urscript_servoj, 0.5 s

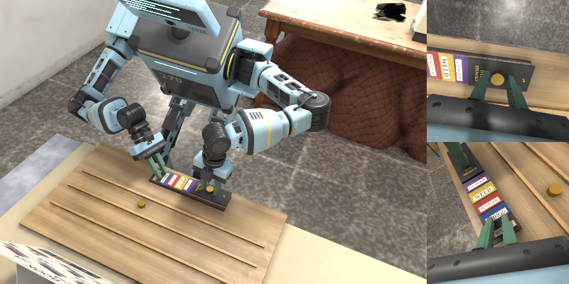R joints 88 11 -59 105 -128 74 6, 501 110 790, 23 64 -73, 94 -35 0, 16. L joints 140 55 -107 109 -84 83 -134, 507 287 809, 0 0 -100, 11 99 0, 33. Torso joints 271. Camera 1271 534 1723, -71 -23 -67, -38 92 8
servoj([1.5405, 0.1888, -1.0379, 1.8316, -2.2285, 1.2954, 0.1040]) # right
rq_move(219) # right
servoj([2.4454, 0.9630, -1.8703, 1.8949, -1.4597, 1.4407, -2.3449]) # left
rq_move(177) # left
set_torso([0.271])

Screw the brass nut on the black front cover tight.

servoj([1.5410, 0.1865, -1.0443, 1.8241, -2.2302, 1.3012, 0.1030]) # right
rq_move(218) # right
servoj([2.4805, 0.9607, -1.9110, 1.8931, -1.4393, 1.4181, -1.2786]) # left
set_torso([0.270])
